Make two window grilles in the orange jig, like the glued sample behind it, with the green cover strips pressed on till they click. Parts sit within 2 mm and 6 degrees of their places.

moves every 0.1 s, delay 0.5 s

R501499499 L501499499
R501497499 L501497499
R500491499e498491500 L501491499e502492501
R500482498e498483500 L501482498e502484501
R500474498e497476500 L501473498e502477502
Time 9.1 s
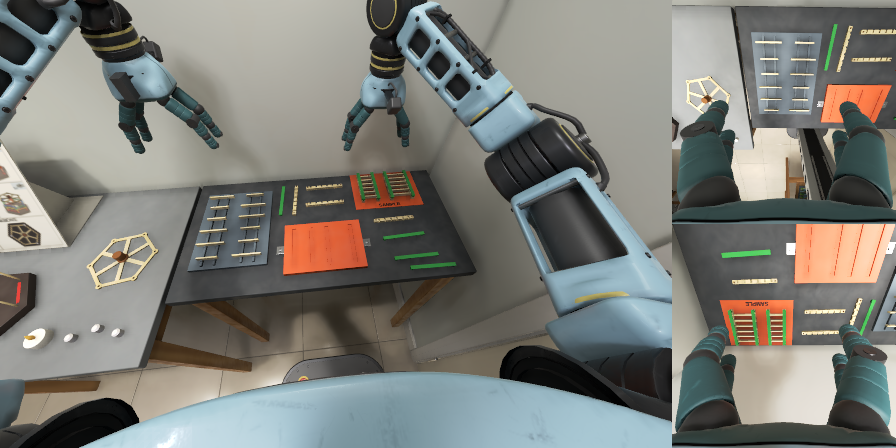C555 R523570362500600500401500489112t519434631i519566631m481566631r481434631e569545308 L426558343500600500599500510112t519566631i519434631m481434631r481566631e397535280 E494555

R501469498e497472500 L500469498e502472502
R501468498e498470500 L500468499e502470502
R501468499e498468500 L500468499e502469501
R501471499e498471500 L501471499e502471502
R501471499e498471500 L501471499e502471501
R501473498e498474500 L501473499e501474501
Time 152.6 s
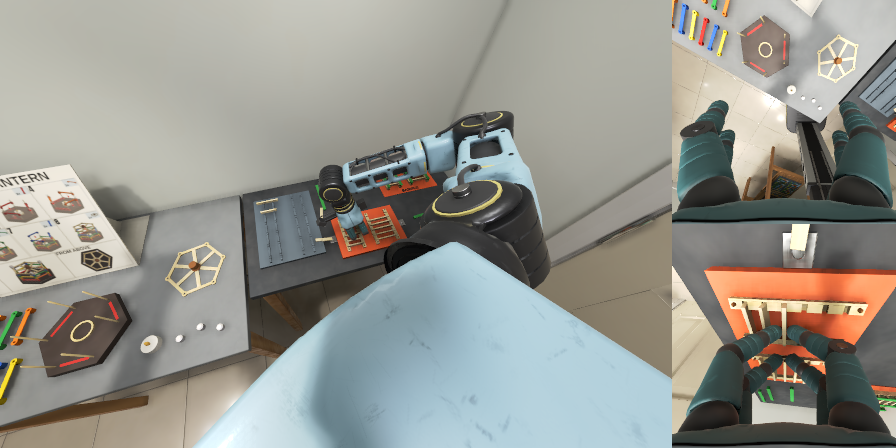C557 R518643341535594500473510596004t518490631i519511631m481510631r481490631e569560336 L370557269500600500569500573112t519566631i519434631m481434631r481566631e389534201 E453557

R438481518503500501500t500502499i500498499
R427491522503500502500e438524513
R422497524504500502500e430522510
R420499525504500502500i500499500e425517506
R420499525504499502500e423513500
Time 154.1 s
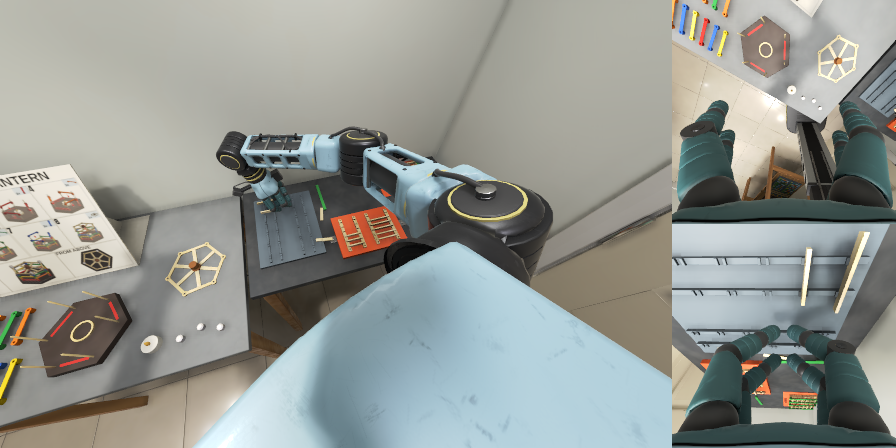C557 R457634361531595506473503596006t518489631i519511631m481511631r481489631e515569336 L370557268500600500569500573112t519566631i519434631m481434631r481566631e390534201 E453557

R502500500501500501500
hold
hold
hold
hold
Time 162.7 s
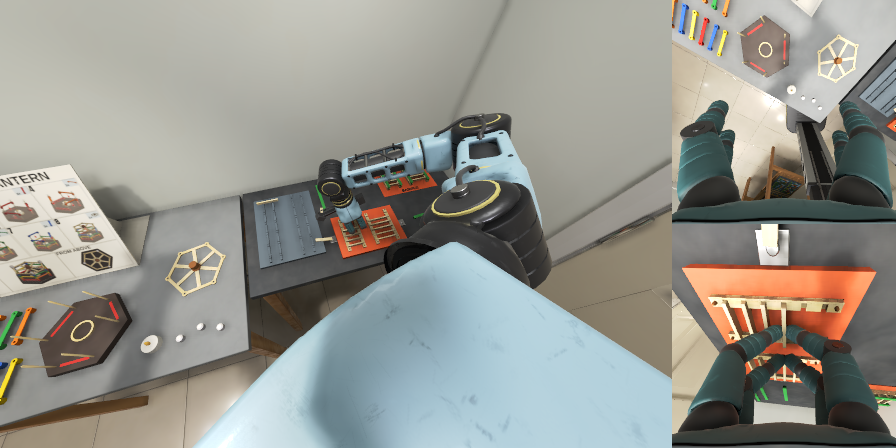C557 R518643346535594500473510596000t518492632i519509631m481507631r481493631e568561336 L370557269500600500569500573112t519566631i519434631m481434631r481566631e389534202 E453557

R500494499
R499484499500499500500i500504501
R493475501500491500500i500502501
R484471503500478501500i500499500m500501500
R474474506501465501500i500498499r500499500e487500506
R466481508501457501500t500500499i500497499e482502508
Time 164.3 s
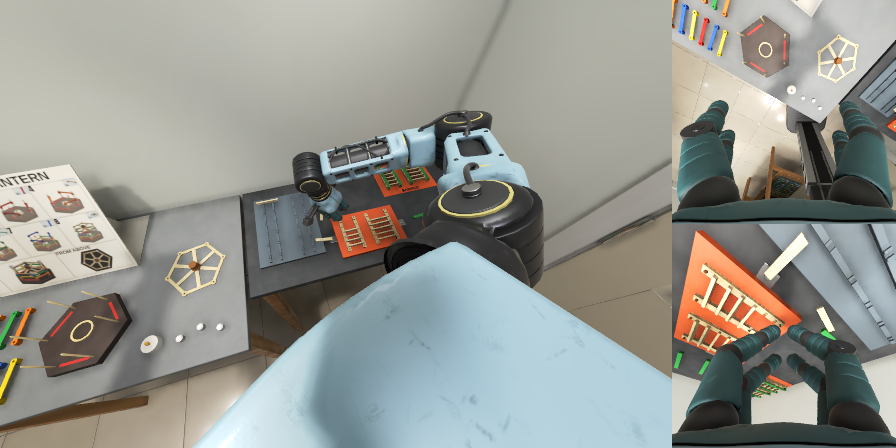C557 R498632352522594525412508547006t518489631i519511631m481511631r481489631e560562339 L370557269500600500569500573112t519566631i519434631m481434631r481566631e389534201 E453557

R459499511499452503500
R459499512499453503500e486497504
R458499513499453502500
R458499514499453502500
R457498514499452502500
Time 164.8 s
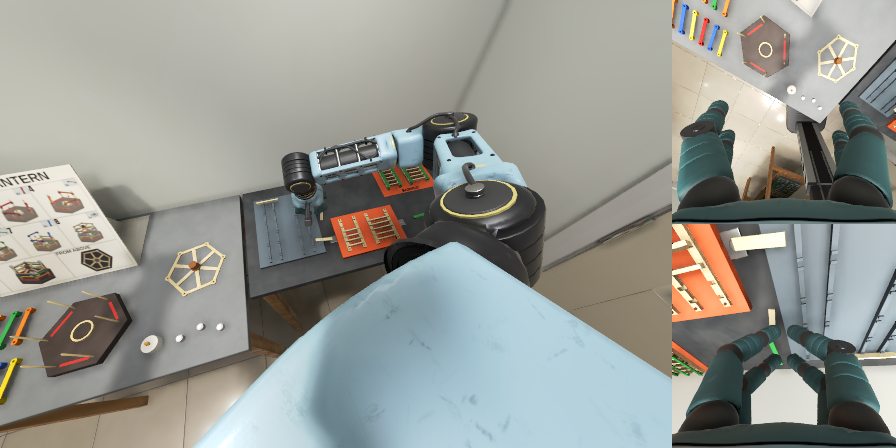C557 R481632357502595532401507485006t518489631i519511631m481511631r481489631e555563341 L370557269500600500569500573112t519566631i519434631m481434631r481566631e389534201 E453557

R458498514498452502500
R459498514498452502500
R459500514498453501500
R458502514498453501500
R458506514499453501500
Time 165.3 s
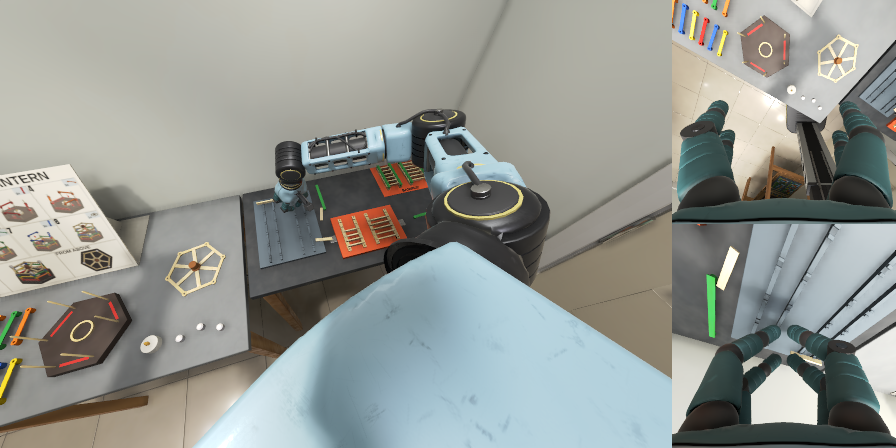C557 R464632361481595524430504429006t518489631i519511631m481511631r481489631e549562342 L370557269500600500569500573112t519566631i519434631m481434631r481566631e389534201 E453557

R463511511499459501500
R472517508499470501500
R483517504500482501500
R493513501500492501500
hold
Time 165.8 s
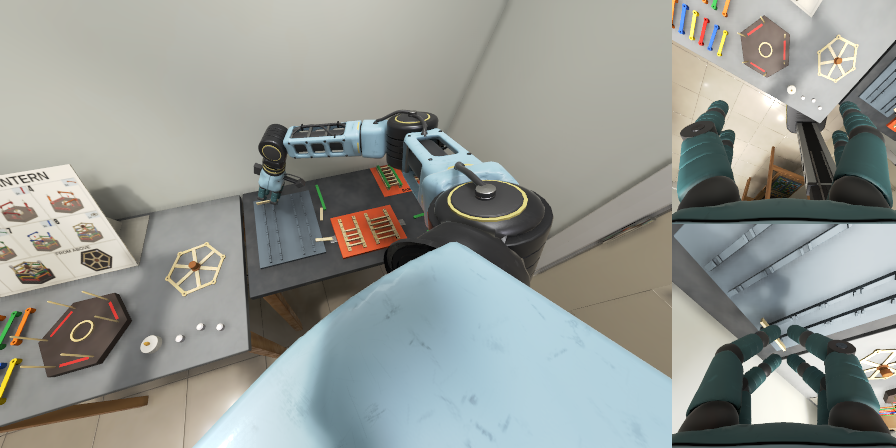C557 R447632366471595505487501401006t518489631i519511631m481511631r481489631e536564342 L370557269500600500569500573112t519566631i519434631m481434631r481566631e389534201 E453557

hold
hold
hold
R501504500t500497499i500503500m500503500r500497500
R502508500
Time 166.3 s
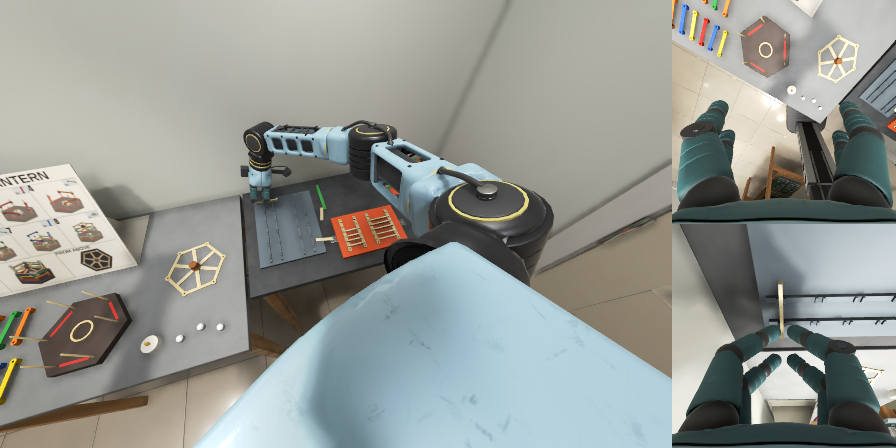C557 R436638369471595491527499404006t518489631i519511631m481511631r481489631e519567338 L370557268500600500569500573112t519566631i519434631m481434631r481566631e390534201 E453557

R502511500t500497500
R501510499
hold
hold
hold
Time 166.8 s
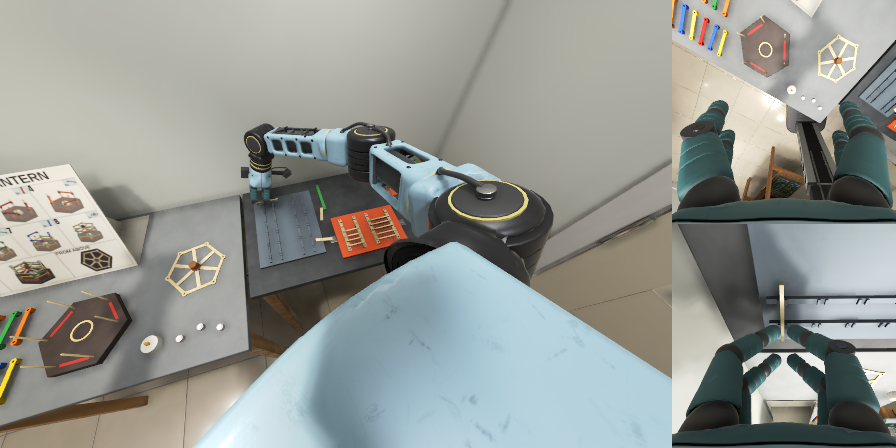C557 R436638370470595491527500404007t518489631i519511631m481511631r481489631e518568338 L370557268500600500569500573112t519566631i519434631m481434631r481566631e390534201 E453557

hold
hold
hold
hold
R502499499
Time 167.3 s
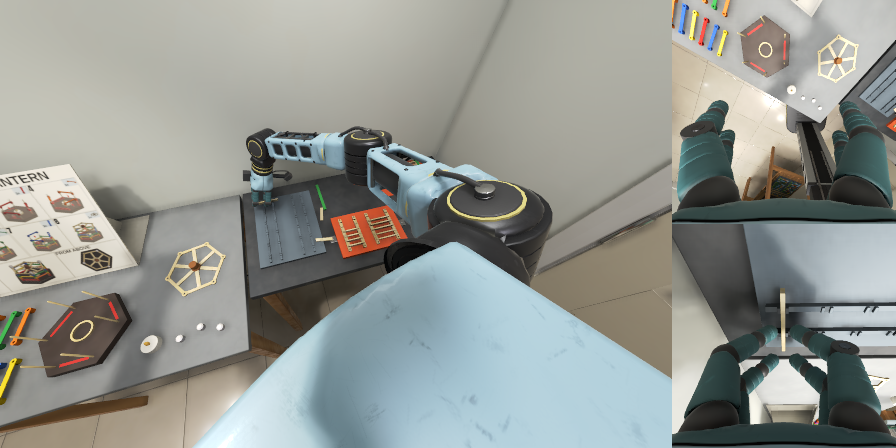C557 R436642370470595491527500404012t518486631i519514631m481514631r481486631e517569337 L370557268500600500569500573112t519566631i519434631m481434631r481566631e390534201 E453557

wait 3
Rt500505500i500495500m500496500r500505500
hold
Rt500506500i500495500m500496500
Rt500506500i500495500m500496500r500505500
Rt500505500i500495500m500496500r500505500
R501497500t500500499i500500499m500496500
R501495500t500502499i500498499r500501500
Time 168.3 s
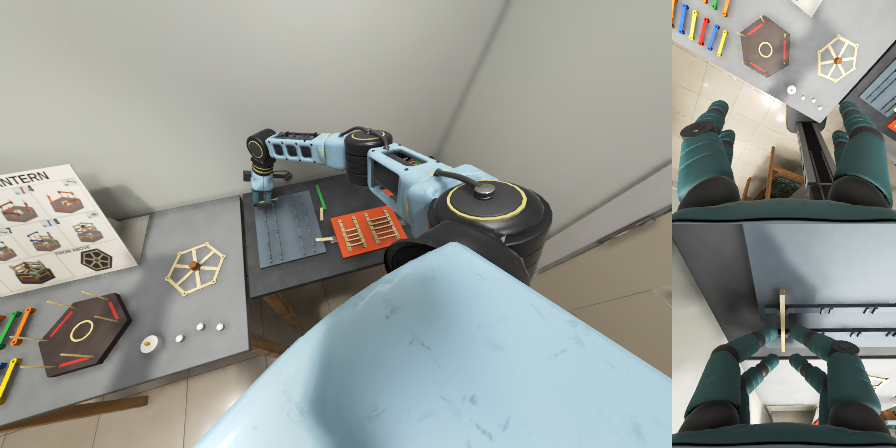C557 R436642370470595491527500404011t518487631i519513631m481513631r481487631e517569337 L370557268500600500569500573112t519566631i519434631m481434631r481566631e390534201 E453557

R502489499t500506498i500493497m500496498r500505498
R506482498t500507498i500491497m500494497r500506497
R517477497e522489511
R530476496499500500500e536487513
R548480494
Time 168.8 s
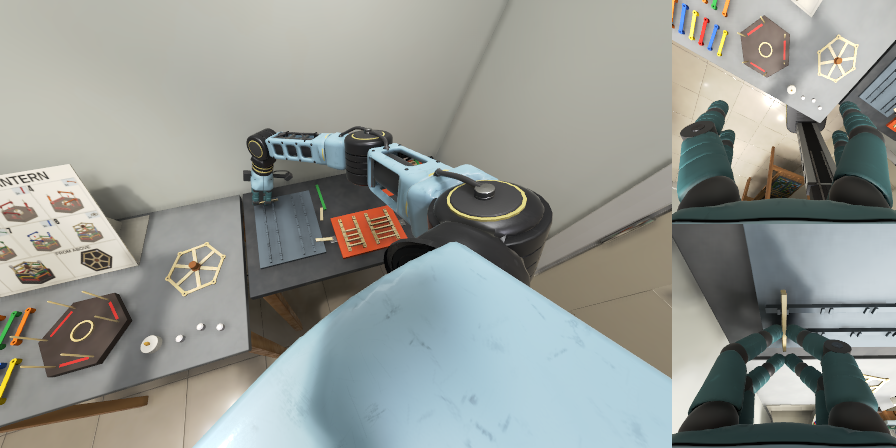C557 R436642370470595491527500404001t518492632i519509632m481508631r481494631e517569337 L370557268500600500569500573112t519566631i519434631m481434631r481566631e389534201 E453557

R562486491497500499500
R572493490
R576498489496499499500
R579500489
R580500488496499499500
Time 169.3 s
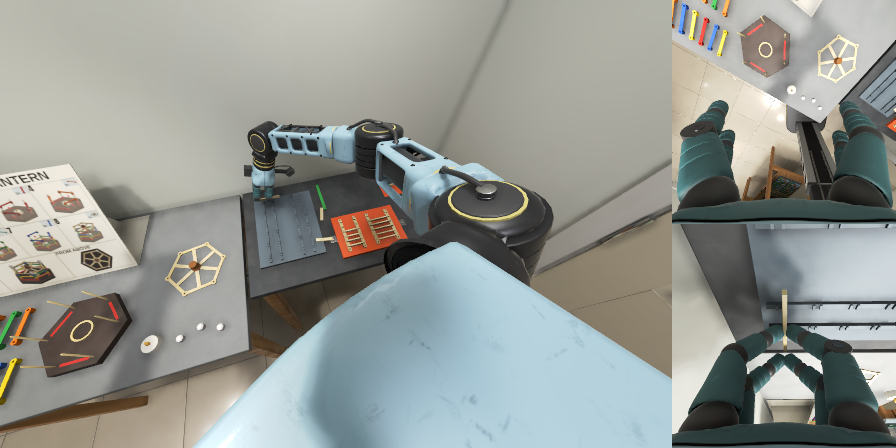C557 R440636370470595492527500404000t518493632i519509632m481507631r481494631e524566340 L370557268500600500569500573112t519566631i519434631m481434631r481566631e390534201 E453557

R580499487
R580499487496500498500
R580498487
R580498488496499498500
R580498490
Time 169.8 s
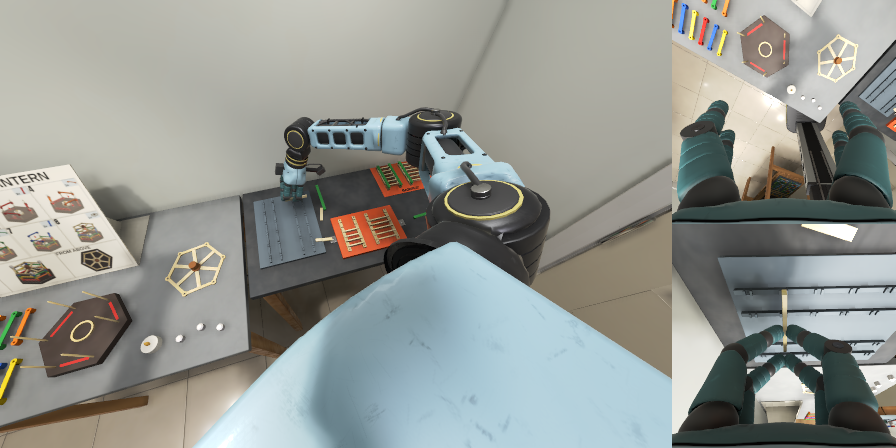C557 R466633366471595489527498404000t518493632i519509632m481507631r481494631e550562342 L370557268500600500569500573112t519566631i519434631m481434631r481566631e389534201 E453557

R579499491496499499500
R575502492
R569506492497500499500
R553513493
R537519494
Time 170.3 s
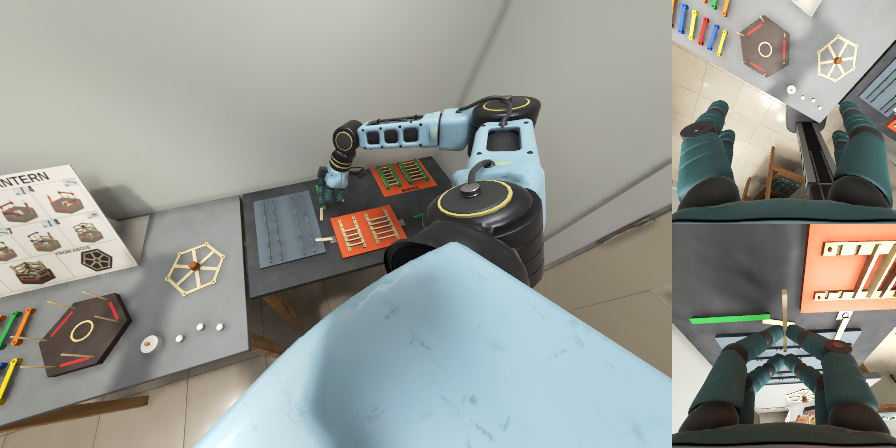C557 R496633362472595486527494404000t518493632i519509632m481507631r481494631e574552334 L370557269500600500569500573112t519566631i519434631m481434631r481566631e389534201 E453557

R520519496
R509514498
R503509498
R501504499
R500502499
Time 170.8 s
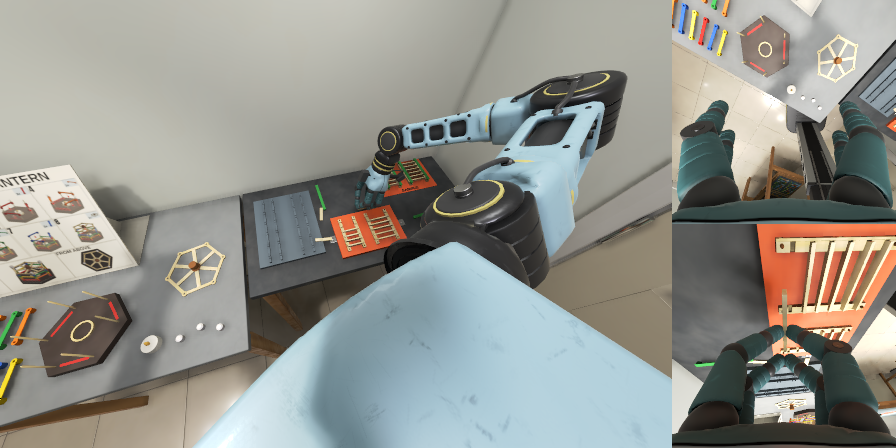C557 R524634359472595482527490404000t518493632i519509632m481507631r481494631e586540325 L370557269500600500569500573112t519566631i519434631m481434631r481566631e389534202 E453557

hold
hold
hold
hold
hold
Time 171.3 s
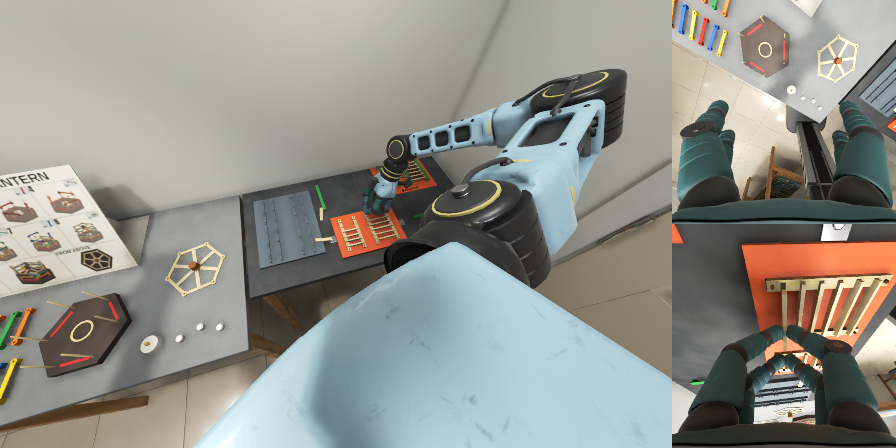C557 R529640358473595482527489404000t518493632i519509632m481507631r481494631e586540325 L370557269500600500569500573112t519566631i519434631m481434631r481566631e389534201 E453557

hold
R499499498
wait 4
R500500499
R501502500500501500500
R501504500500502500500
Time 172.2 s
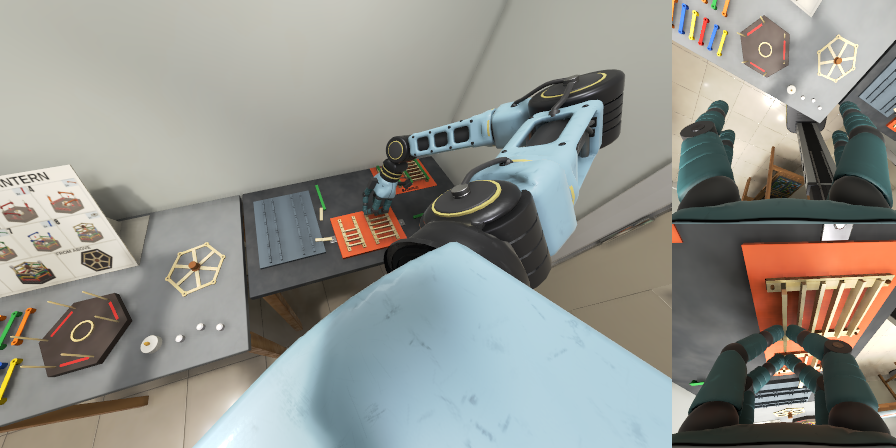C557 R529640358473595482527490404000t518493632i519509632m481507631r481494631e586541325 L370557269500600500569500573112t519566631i519434631m481434631r481566631e389534202 E453557

R501505500
R500505499
R500505499
R500504499
R501504499
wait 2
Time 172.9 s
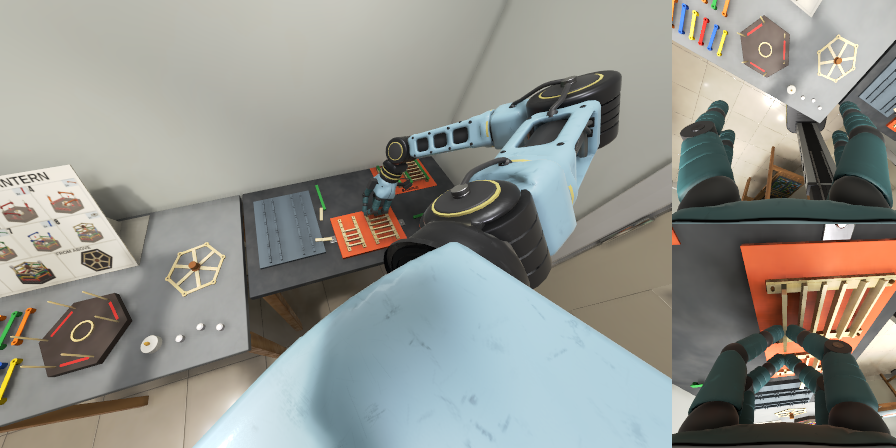C557 R529641358473595482526489404000t518493632i519509632m481507631r481494631e586541325 L370557269500600500569500573112t519566631i519434631m481434631r481566631e389534202 E453557

hold
hold
R500500498500500499500
R500500498501500498500
hold
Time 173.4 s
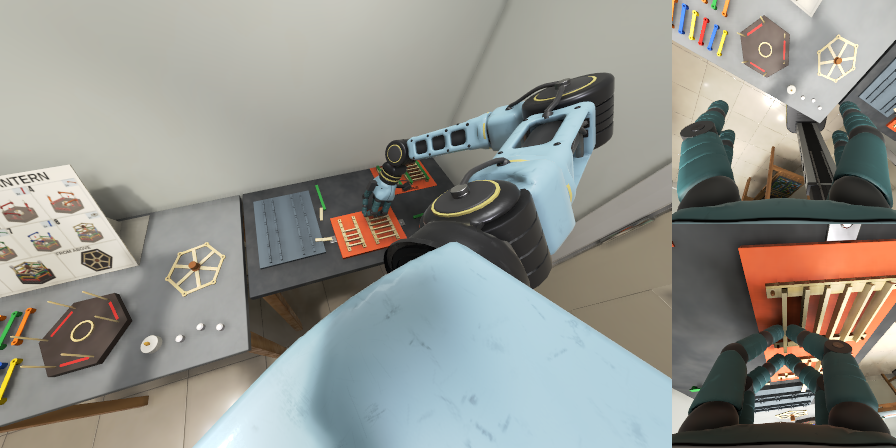C557 R529643358473595482526489404000t518493632i519509632m481507631r481494631e585542326 L370557269500600500569500573112t519566631i519434631m481434631r481566631e389534202 E453557

hold
hold
hold
R500500499500500499500i500491496
R500499499500500497500
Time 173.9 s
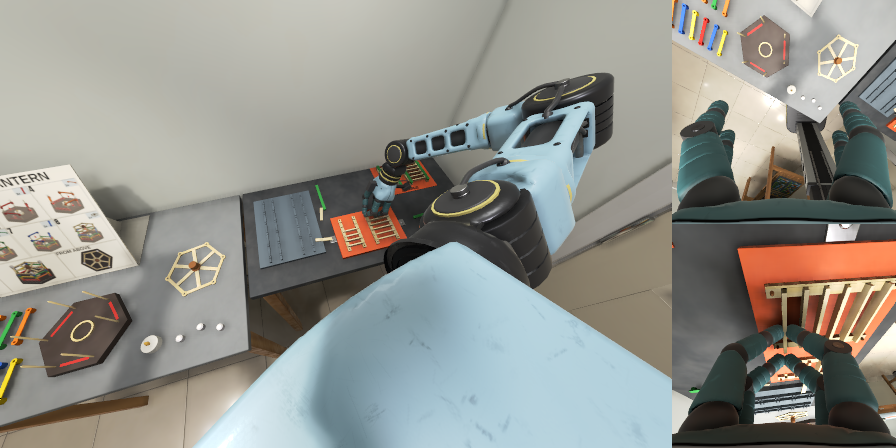C557 R529643358474595483526489404000t518493632i519509632m481507631r481494631e585542326 L370557269500600500569500573112t519566631i519434631m481434631r481566631e389534202 E453557

R500499499501500495500
hold
hold
R499500499
R500501499
R500501499
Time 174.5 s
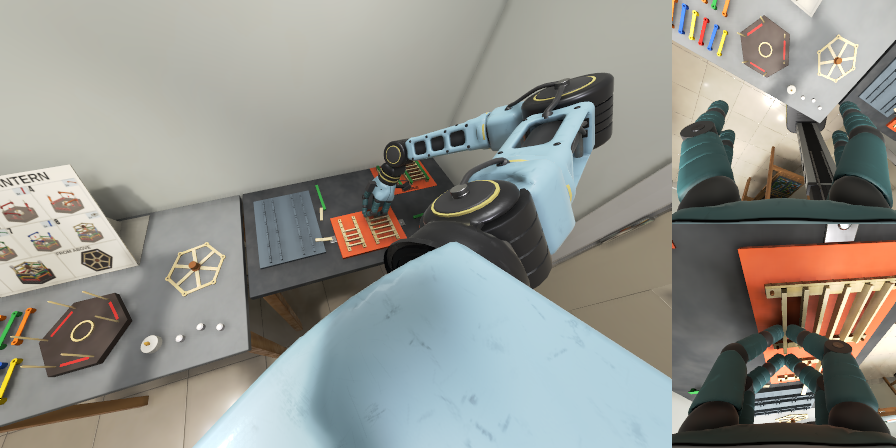C557 R529643358475595483526489404000t518493632i519509631m481507631r481494631e585542326 L370557269500600500569500573112t519566631i519434631m481434631r481566631e389534202 E453557

hold
hold
R500499498500499501500
R501497499499499504500
R501496499499500505500
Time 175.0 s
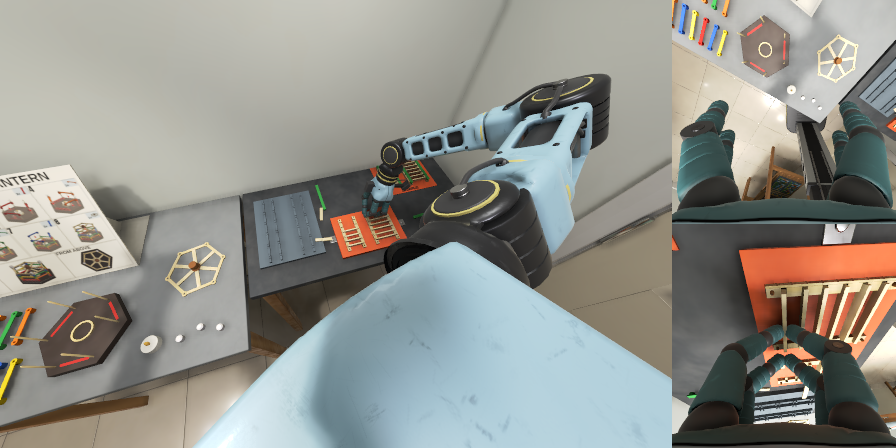C557 R529643358479596484525489404000t518493632i519509632m481507631r481494631e585543326 L370557269500600500569500573112t519566631i519434631m481434631r481566631e389534202 E453557

R501497500499500505500
R501499499
hold
hold
hold
Rt500504498i500493497m500497498r500504498
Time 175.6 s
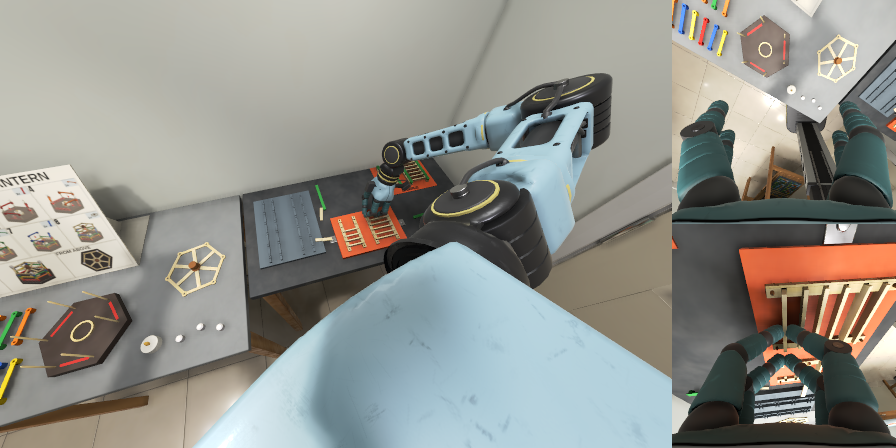C557 R529643358477596483526489404000t518493632i519509632m481507631r481494631e585542326 L370557269500600500569500573112t519566631i519434631m481434631r481566631e389534201 E453557

R500499499t500501499i500498499m500499499r500501499
Rt500499500i500501500m500501500r500499500
Rt500497500i500503500m500503500r500497500
Rt500496500i500504500r500496500
Rt500497500
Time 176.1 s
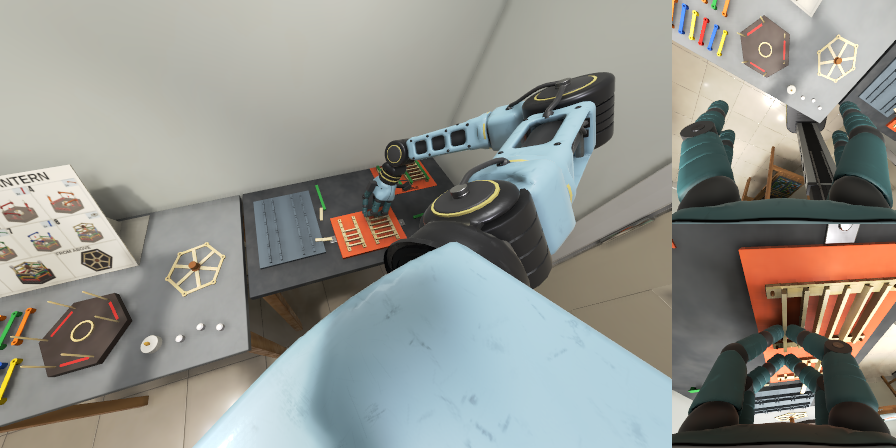C557 R529643358474595483526490404000t518493632i519509632m481507631r481494631e585542326 L370557269500600500569500573112t519566631i519434631m481434631r481566631e389534202 E453557

Rt500498500i500501500
Ri500499500
R500498499
R500493499
R500488499501500498500
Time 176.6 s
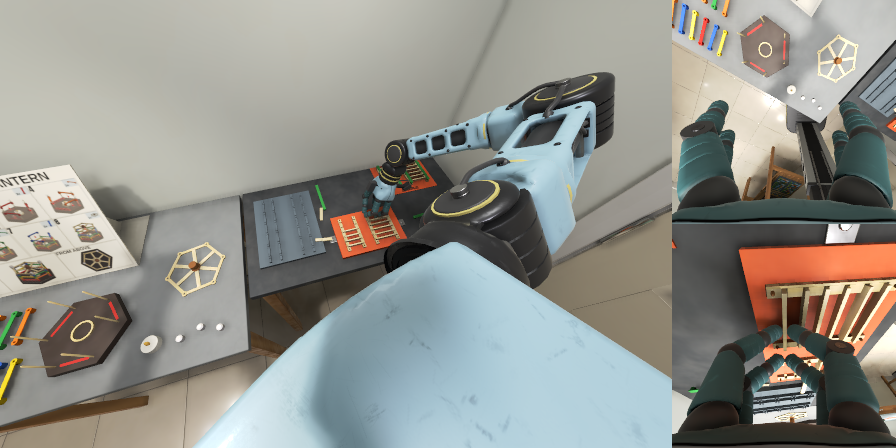C557 R529643358474595483526490404005t518490632i519512632m481509631r481492631e585542326 L370557269500600500569500573112t519566631i519434631m481434631r481566631e389534202 E453557

R500484498504501495500e507497494
R499483497508501491500r500499500e506495493
R499483497511502488500t500501499
R499485498512502487500
R499489498509501490500m500501501
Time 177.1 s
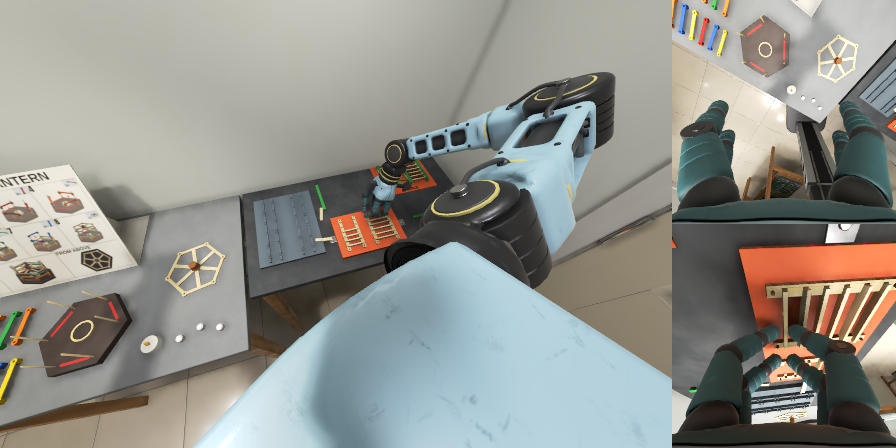C557 R529643358474595483526490404007t518488632i519512632m481510630r481490631e586542326 L370557269500600500569500573112t519566631i519434631m481434631r481566631e389534201 E453557

R499493499506501494500
hold
hold
hold
hold
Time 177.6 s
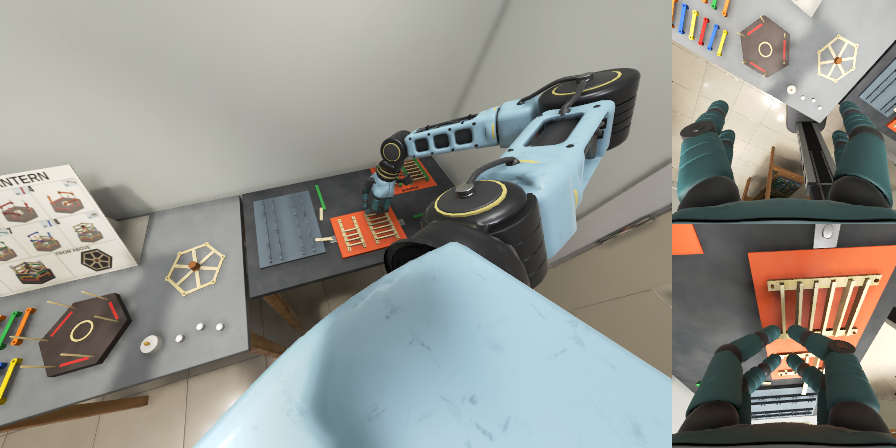C557 R529637358485599492524496403006t518489631i519512632m481510630r481489631e588539323 L370557269500600500569500573112t519566631i519434631m481434631r481566631e389534202 E453557

Rt500499501
Rt500492503i500507502m500508502r500492503
Rt500474505i500525504m500525504r500475505
Rt500457502i500543502m500543502r500457503
Rt500455498i500547498m500547498r500454498
Rt500469495r500466495
hold
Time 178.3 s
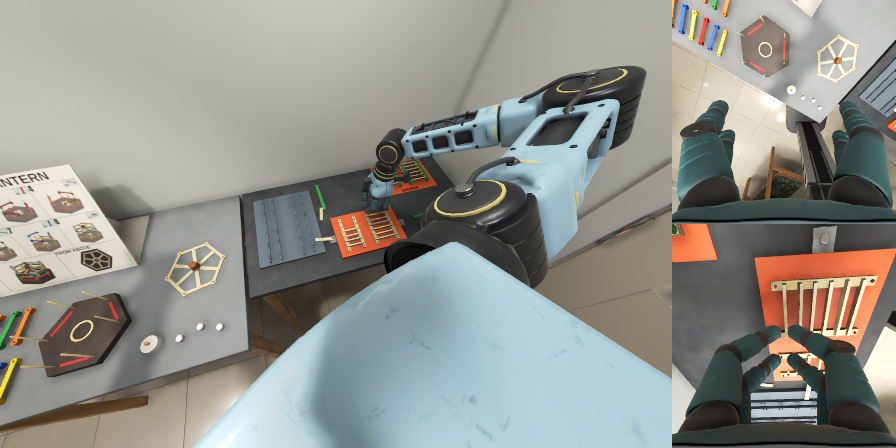C557 R529635358490599497523500403006t518489631i519512632m481511631r481489631e588539323 L370557269500600500569500573112t519566631i519434631m481434631r481566631e389534202 E453557

Ri500508497
hold
R499499500500501500500t500505500i500495499m500496499r500505500
R492495503500505500500t500512500i500488500m500489499r500512500
R483491508500511499500t500512500i500488500r500512500
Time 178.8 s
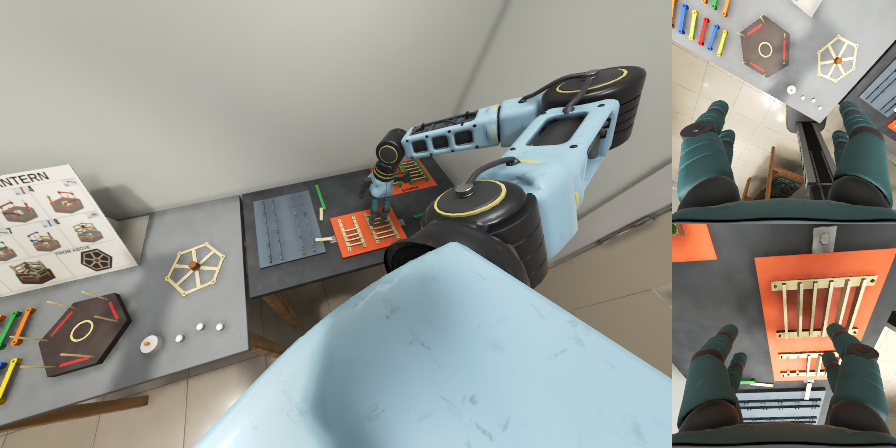C557 R529635358490599497523500403103t518439633i519558634m481558634r481442634e588539323 L370557269500600500569500573112t519566631i519434631m481434631r481566631e389534202 E453557

R471489514500521499500t500511500i500489500m500489500r500511500
R461491518500531498500t500511500i500489500m500489500r500511500
R455495521500538497500t500511495i500489497m500488497r500511496
R453498522500541497500t500511489i500489492m500489492r500511491
R453499523500542497500t500517482i500486485m500486485r500514484
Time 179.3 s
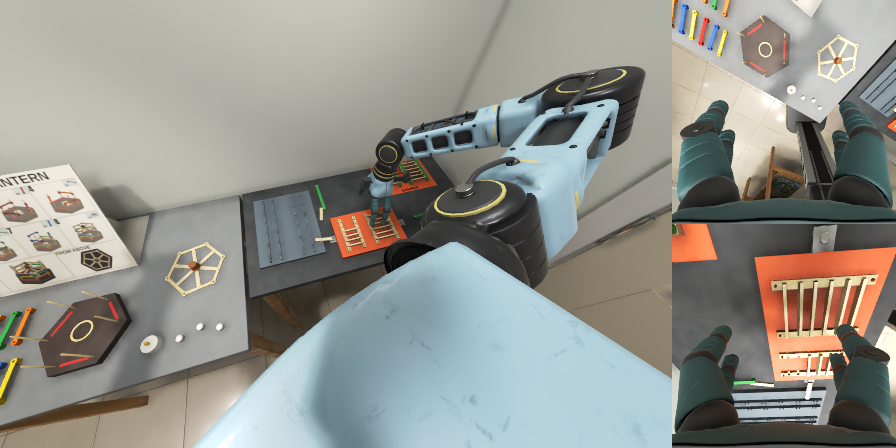C557 R528635358490599497522500402105t518440631i519561631m481561632r481440632e588539323 L370557269500600500569500573112t519566631i519434631m481434631r481566631e389534202 E453557

R453499523500543497500t500514485i500485484m500485484r500515484
R453500522500543497500t500511489i500487486m500487486r500512487
R453502522500543497500t500508494i500491490m500490490r500509491
R455508521500543498500t500508497i500492494m500492494r500508495
R457516520499543498500t500503499i500492497m500492497r500508497e448523513
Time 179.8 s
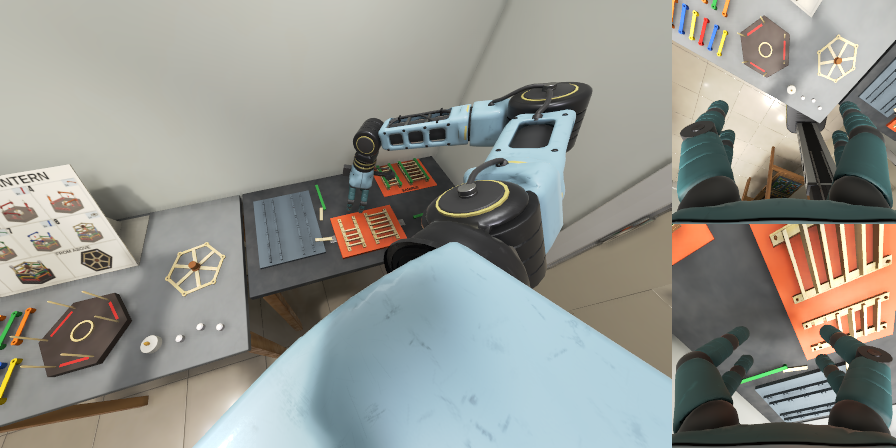C557 R514632366493600500483499401068t518459627i519543629m481543629r481457628e580547331 L370557269500600500569500573112t519566631i519434631m481434631r481566631e389534202 E453557

R465528516499543499500t500504500i500497499m500497499r500502499
R473537512499540499500t500501499i500498499m500498499r500502499
R484539508499531499500t500503498i500497498m500497498r500503498
R493535504500520499500t500501500i500499500m500499500r500501500
R499523501t500502499i500497498m500497498r500503498
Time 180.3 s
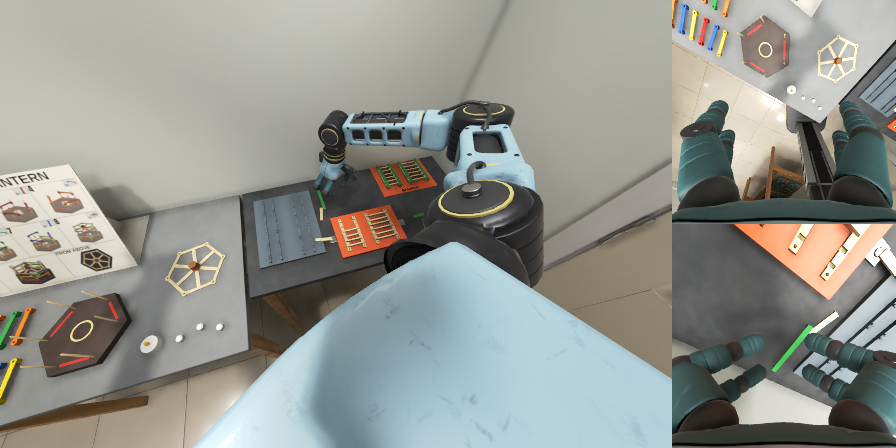C557 R496633375497600501432499427032t519477610i519525611m481525610r481475611e563558339 L370557269500600500569500573112t519566631i519434631m481434631r481566631e389534201 E453557

R501512500t500504498i500495497m500495497r500505497
R501504499t500500501i500499500m500499500r500501500
hold
Ri500502502m500502502r500498502
Rt500499500
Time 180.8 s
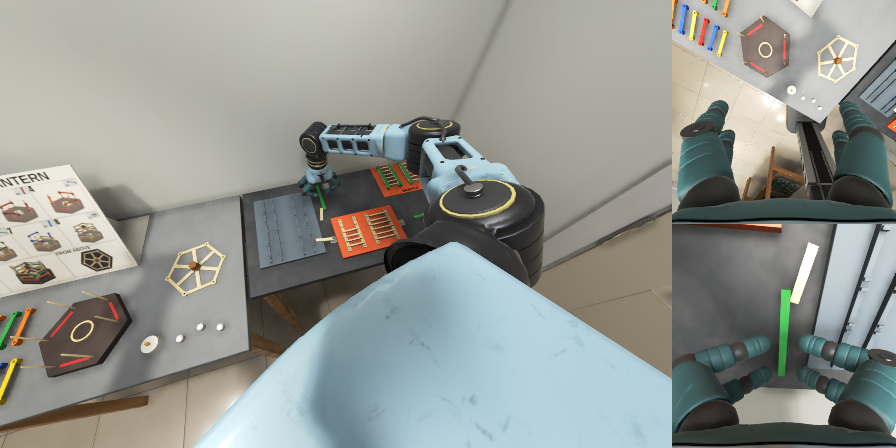C557 R486646381500600499405500467023t519481608i519520609m481520608r481480609e548567341 L370557269500600500569500573112t519566631i519434631m481434631r481566631e389534201 E453557

hold
hold
R501504499t500505500i500495500m500496500r500505500
R501508500
R501511499t500502500i500498500m500498500r500502500
R501510499t500502498i500496498m500496498r500504498
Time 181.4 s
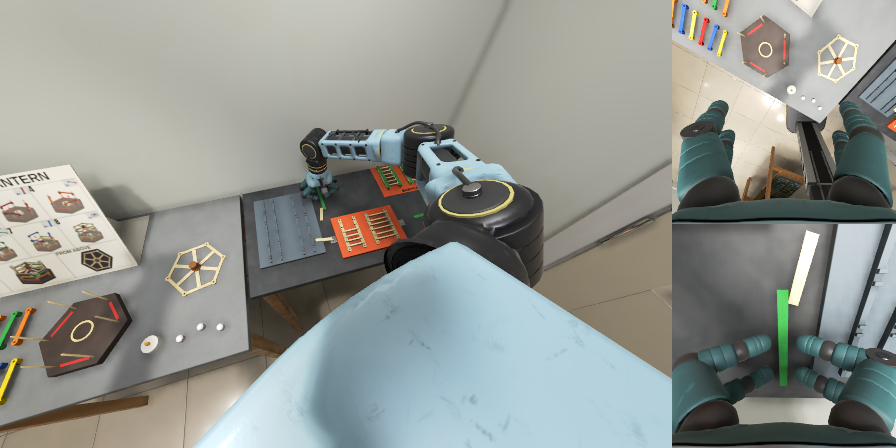C557 R486649381500600500404500470021t519481609i519519609m481519609r481481609e547568340 L370557269500600500569500573112t519566631i519434631m481434631r481566631e389534201 E453557

Rt500501500i500500501m500500501r500501500
Rt500503499i500497499m500497499r500503499
R500500499t500504498i500495497m500495497r500505497
Rt500499501i500500501m500499501r500500501
hold
Ri500503502r500497502
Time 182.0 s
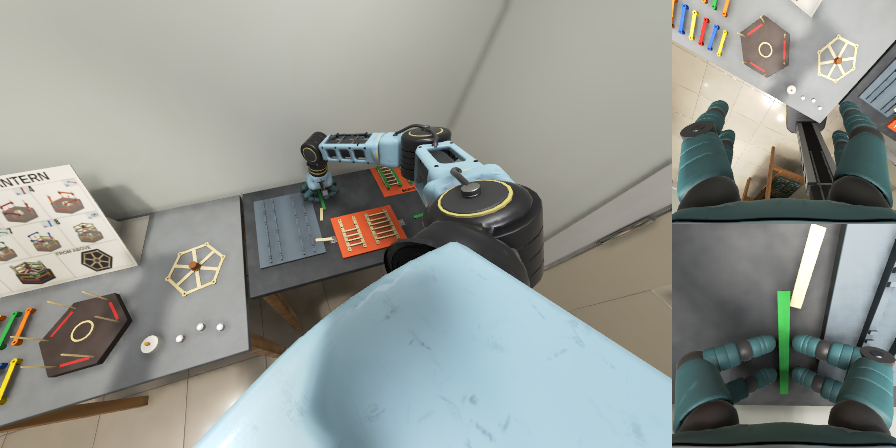C557 R487653381500600500404500470012t519486608i519514608m481515608r481486608e546570340 L370557269500600500569500573112t519566631i519434631m481434631r481566631e389534201 E453557

Rt500505501i500496501m500496501r500504501
Rt500505500
Rt500505500i500495500m500495500
Rt500501499i500499499m500499499r500500499
Rt500502498i500497497m500498497r500502497
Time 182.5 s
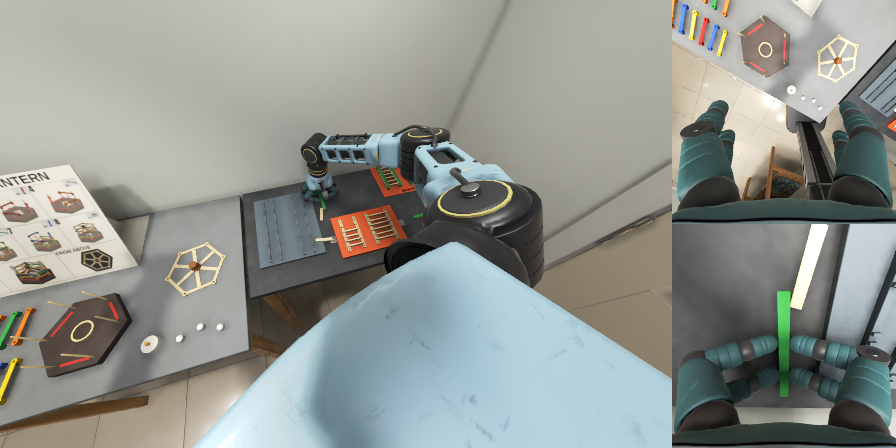C557 R487653381500600500404500470011t519486609i519513609m481513609r481487608e546570340 L370557269500600500569500573112t519566631i519434631m481434631r481566631e389534201 E453557

Ri500496497m500497497r500503497
Rt500502499m500496498r500504498
R501499499m500497499
R501498499t500502499
R501497499i500497498m500497498r500503498
R500494499
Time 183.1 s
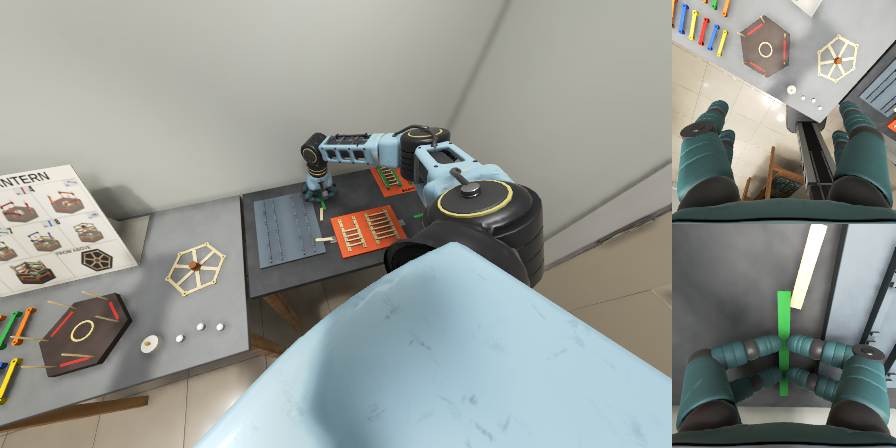C557 R487653381500600500404500470002t519491608i519509608m481509608r481491607e546570340 L370557269500600500569500573112t519566631i519434631m481434631r481566631e389534201 E453557

R500488499
R502481498
R508474494
R516470487500501500500
R530473475
R543479464
R554487455
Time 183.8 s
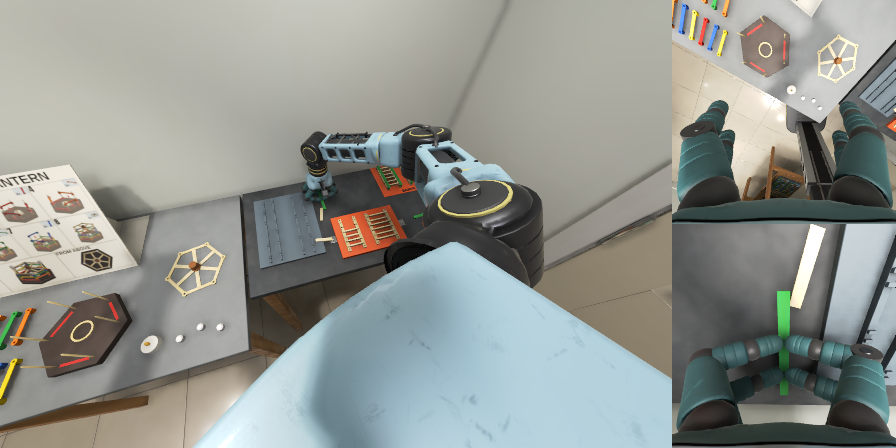C557 R487651381500600500404500470001t519492608i519508608m481508608r481491608e546569340 L370557269500600500569500573112t519566631i519434631m481434631r481566631e389534201 E453557

R560492449
R562496447499501500500
R562498447
R559499451
R554501455
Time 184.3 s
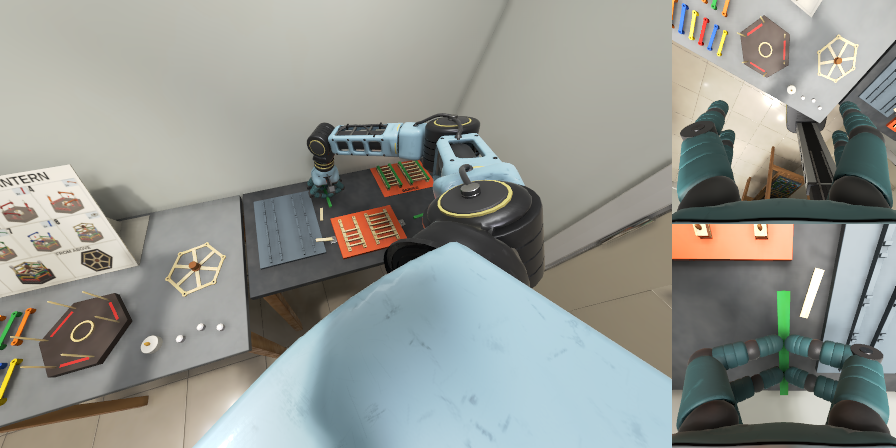C557 R494642375500600501404500471001t519492608i519508608m481508608r481491608e558563339 L370557268500600500569500573112t519566631i519434631m481434631r481566631e389534201 E453557

R544506464
R533511472
R520513483
R510511490
R504508495
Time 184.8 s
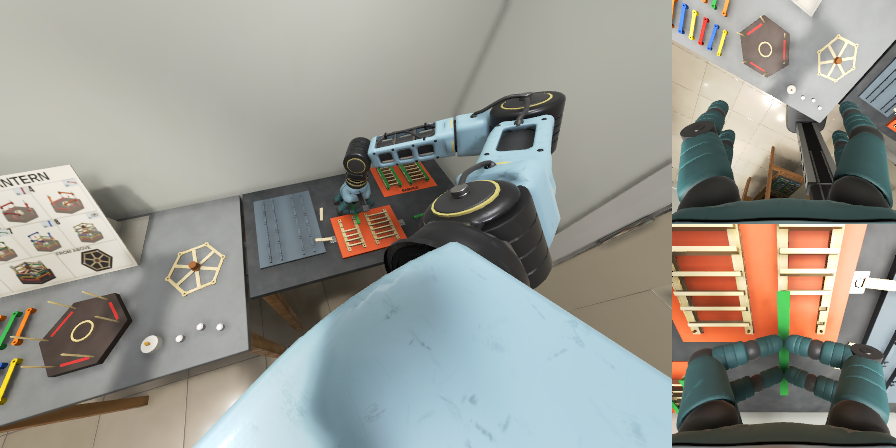C557 R516640357499600502404500472001t519492608i519508608m481508608r481491608e580548331 L370557269500600500569500573112t519566631i519434631m481434631r481566631e389534201 E453557

R501505497499500500500
hold
hold
hold
hold
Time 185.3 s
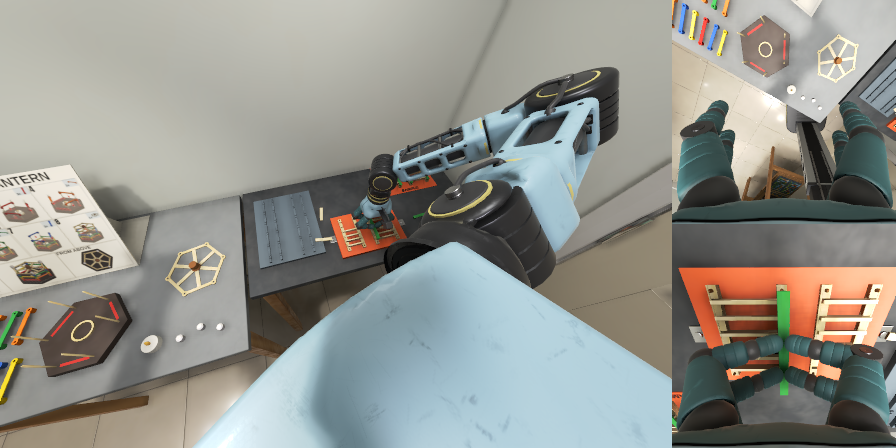C557 R529643347500600501404500472001t519492608i519508608m481508608r481491608e585541326 L370557269500600500569500573112t519566631i519434631m481434631r481566631e389534202 E453557

R501501499
R502502499
R502504500
R501505500
R500505500
R500504499
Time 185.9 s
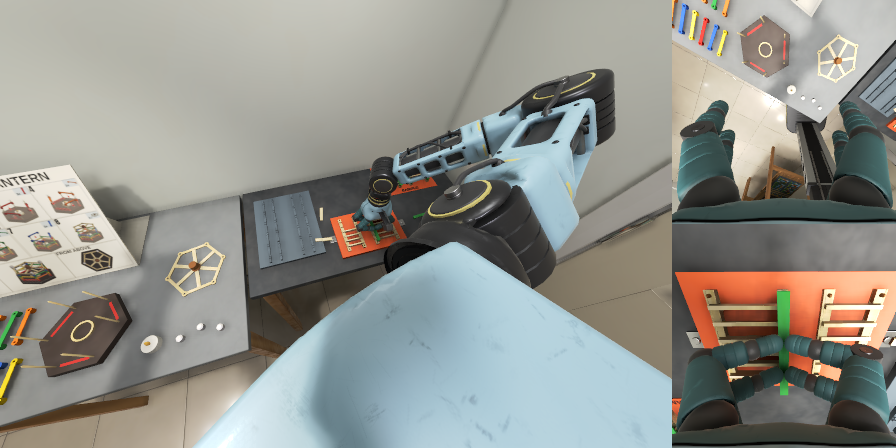C557 R529645346500600500404500472001t519492608i519508608m481508608r481491608e585541326 L370557269500600500569500573112t519566631i519434631m481434631r481566631e389534202 E453557

R500504499
R500504499
R500504499
R500504499
R500504499
